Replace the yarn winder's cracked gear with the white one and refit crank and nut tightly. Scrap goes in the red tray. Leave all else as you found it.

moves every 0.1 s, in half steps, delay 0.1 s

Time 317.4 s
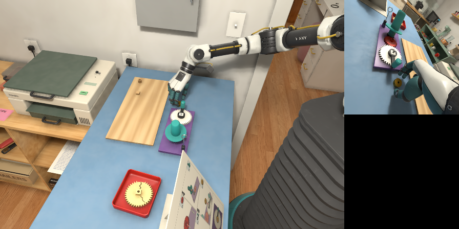C546 R511687460498600497436497423039t515519624i524573626m506573625r490540566l478539560e603620476

R500472497500526500500t500501500
R500480497500520500500
R500488497500512500500
hold
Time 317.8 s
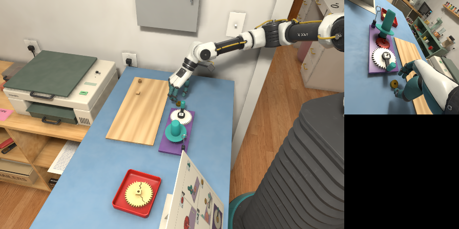C546 R511683460498600498425497433038t515520624i524573626m506573625r490540566l478539560e606614481

hold
hold
hold
R501516498
R501536498
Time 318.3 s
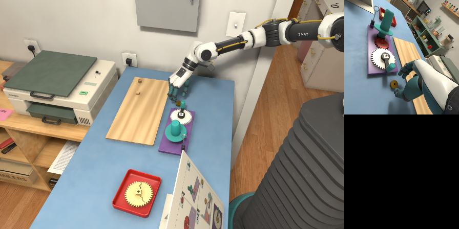C546 R511683460498600498424497435038t515520624i524573626m506573625r490540566l478539560e606614482

R500542497
R500534497
R501520496
hold
